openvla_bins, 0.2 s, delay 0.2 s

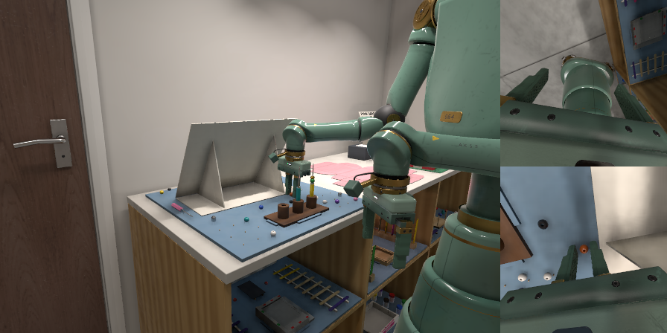R 146 91 1018, -3 96 27, -63 -23 74, 22. L 271 164 598, 0 97 23, -10 -23 97, 110. Base. Camera 1142, 0 -97 -23

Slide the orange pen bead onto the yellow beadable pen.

128 128 128 128 128 128 43 128 128 128 128 128 128 255 128 128 128
